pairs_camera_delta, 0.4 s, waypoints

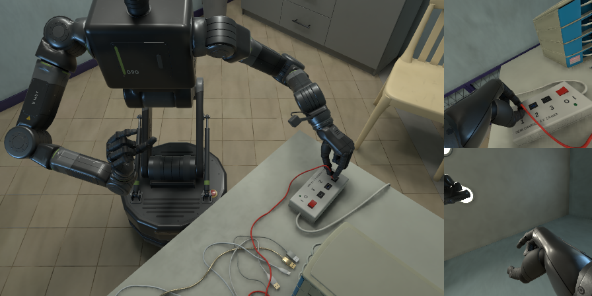R -190 -27 794, 81 -39 -45, -57 -29 -77, 28, tips 15 17 125, 15 77 125, 6 44 74, -10 40 66, -22 39 59. L 317 71 949, 5 87 49, -72 -31 62, 0, tips 14 -37 124, 17 -54 126, 6 -45 63, -10 -43 56, -22 -42 50. Camera 826, 0 -65 -76

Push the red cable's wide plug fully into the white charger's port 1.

R: position x=+0 y=-1 z=+0 rotation rx=-0.2 ry=-0.5 rz=+0.1 thumb thumb_x=+0 thumb_y=+0 thumb_z=+0 index index_x=+0 index_y=+0 index_z=+0 middle middle_x=+0 middle_y=+0 middle_z=-1 ring ring_x=+0 ring_y=+0 ring_z=-1 little little_x=+0 little_y=+0 little_z=+0 | L: position x=+8 y=+2 z=+3 rotation rx=+0.3 ry=-10.2 rz=+11.3 thumb thumb_x=+5 thumb_y=-21 thumb_z=-8 index index_x=+4 index_y=+20 index_z=-10 middle middle_x=+0 middle_y=+0 middle_z=+0 ring ring_x=+0 ring_y=+0 ring_z=+0 little little_x=+1 little_y=+2 little_z=+2
